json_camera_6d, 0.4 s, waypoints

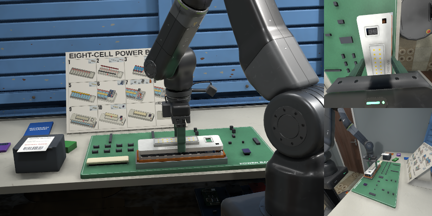R 49 91 1225, 3 94 33, 7 33 -94, 75. Camera 476, -4 -97 -26
{"arm": {"position": [0.049, 0.091, 1.225], "rotation": [0.997, -0.055, 0.052, 0.068, 0.332, -0.941], "gripper": 0.075}}

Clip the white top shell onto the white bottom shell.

{"arm": {"position": [0.049, 0.097, 1.228], "rotation": [0.997, -0.055, 0.052, 0.064, 0.261, -0.963], "gripper": 0.062}}
